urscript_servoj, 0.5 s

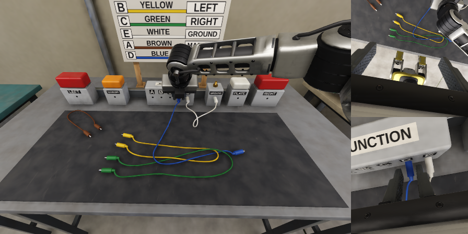R joints 99 11 -107 78 -107 67 74, 586 -13 65, 50 0 -87, 0 -100 0, 24. L joints 146 9 -118 50 -38 115 -142, 431 107 430, 0 0 -100, 0 -100 0, 110. Torso joints 350. Base. Head 0 43. Camera 123 0 387, 73 0 -68, 0 -100 0
servoj([1.7353, 0.1881, -1.8640, 1.3620, -1.8666, 1.1615, 1.2935]) # right
rq_move(200) # right
servoj([2.5537, 0.1656, -2.0637, 0.8703, -0.6565, 2.0036, -2.4773]) # left
rq_move(0) # left
set_torso([0.350])
set_base([0.000, 0.000, 0.0000])
set_head([0.0008, 0.7494])

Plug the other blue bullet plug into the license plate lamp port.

servoj([1.8127, 0.2753, -1.8577, 1.6635, -1.8940, 1.3127, 1.6035]) # right
set_base([0.000, 0.000, 0.0002])
